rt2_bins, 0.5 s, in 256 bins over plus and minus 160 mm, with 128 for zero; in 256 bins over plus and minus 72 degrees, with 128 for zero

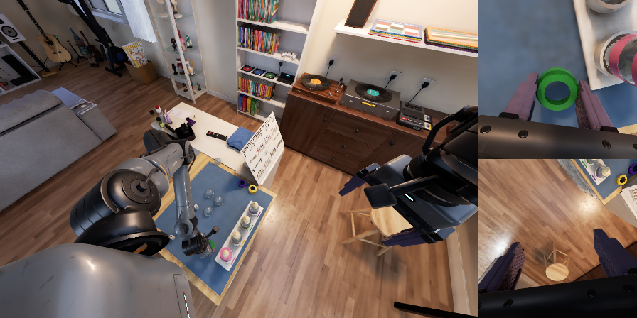R 461 47 1424, 0 0 -100, 0 100 0, 94. L 103 231 832, 17 2 -99, 12 -99 0, 51. Base. Camera 191 66 1737, 25 53 -81, 91 -42 0

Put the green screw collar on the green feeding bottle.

0 128 128 128 128 128 128 0 140 131 169 127 130 152 143 128 128 128
